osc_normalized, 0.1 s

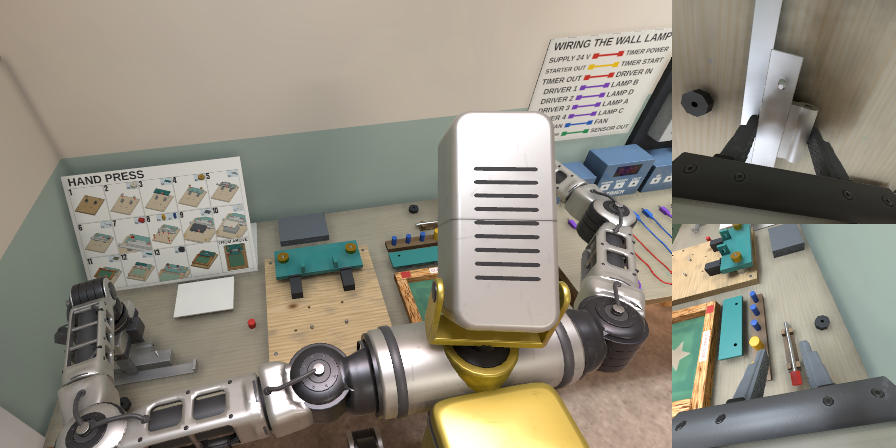R 575 -215 99, 1 74 -67, 100 -1 0, 40. L 296 608 22, -1 0 -100, 100 1 -1, 61. Base. Camera -216 229 814, 72 -10 -68, -17 -99 -3

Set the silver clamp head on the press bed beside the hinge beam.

[0.000, 0.000, 0.000, 0.000, 0.000, 0.000, 0.27, 0.026, -0.089, 0.048, 0.000, 0.000, 0.000, 0.10, 0.000, 0.000, 0.000]
